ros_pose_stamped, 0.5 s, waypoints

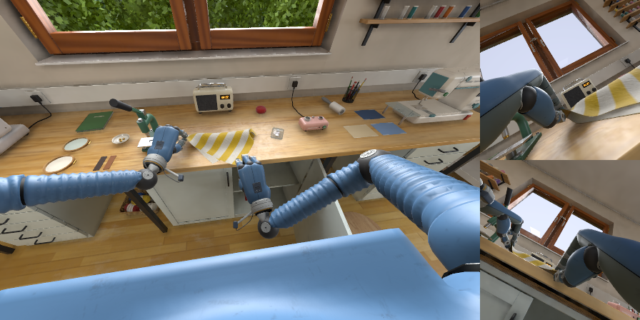R 619 -81 836, 93 13 -34, 34 5 94, 0, tips 27 62 199, 31 85 201, 11 70 116, -18 65 104. L 808 192 878, 80 -22 -56, -54 14 -83, 0, tips 25 -62 198, 30 -84 201, 11 -72 102, -18 -69 90. Head -8 46. Camera 99 -10 1413, 68 -10 -72, -14 -99 0
right_pose: {position: {x: 0.6191, y: -0.0807, z: 0.8362}, orientation: {x: 0.538, y: 0.619, z: 0.432, w: 0.376}}
right_gripper: {position: 0.0000}
right_thumb: {thumb_x: 0.0271, thumb_y: 0.0617, thumb_z: 0.1988}
right_index: {index_x: 0.0314, index_y: 0.0853, index_z: 0.2010}
right_middle: {middle_x: 0.0109, middle_y: 0.0699, middle_z: 0.1162}
right_ring: {ring_x: -0.0183, ring_y: 0.0648, ring_z: 0.1039}
left_pose: {position: {x: 0.8085, y: 0.1920, z: 0.8784}, orientation: {x: -0.539, y: 0.700, z: -0.374, w: 0.284}}
left_gripper: {position: 0.0000}
left_thumb: {thumb_x: 0.0248, thumb_y: -0.0617, thumb_z: 0.1981}
left_index: {index_x: 0.0304, index_y: -0.0844, index_z: 0.2006}
left_middle: {middle_x: 0.0108, middle_y: -0.0719, middle_z: 0.1016}
left_ring: {ring_x: -0.0185, ring_y: -0.0690, ring_z: 0.0903}
head: {pan: -0.139, tilt: 0.804}

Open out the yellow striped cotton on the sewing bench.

right_pose: {position: {x: 0.6412, y: -0.0969, z: 0.9145}, orientation: {x: 0.530, y: 0.665, z: 0.410, w: 0.330}}
right_thumb: {thumb_x: 0.0305, thumb_y: 0.0973, thumb_z: 0.1850}
right_index: {index_x: 0.0376, index_y: 0.0494, index_z: 0.1859}
right_middle: {middle_x: 0.0109, middle_y: 0.0698, middle_z: 0.1062}
right_ring: {ring_x: -0.0183, ring_y: 0.0658, ring_z: 0.0958}
left_pose: {position: {x: 0.8166, y: 0.1822, z: 0.9310}, orientation: {x: -0.536, y: 0.702, z: -0.375, w: 0.282}}
left_thumb: {thumb_x: 0.0304, thumb_y: -0.0945, thumb_z: 0.1850}
left_index: {index_x: 0.0373, index_y: -0.0492, index_z: 0.1848}
left_middle: {middle_x: 0.0108, middle_y: -0.0712, middle_z: 0.1018}
left_ring: {ring_x: -0.0185, ring_y: -0.0691, ring_z: 0.0903}
